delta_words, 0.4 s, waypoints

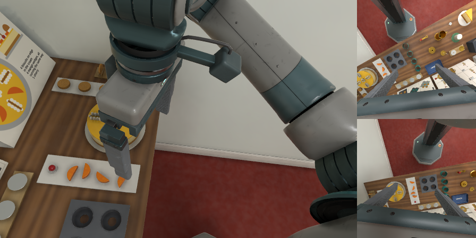R -12 352 195, 0 100 0, -40 0 -92, 128. L -213 370 -117, 0 100 0, -40 0 -92, 128. Base. Camera 801, 11 83 55, 99 -13 0

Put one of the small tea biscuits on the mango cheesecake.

R right 1 tipaway 0 L right 0 tipaway 0 B567475602
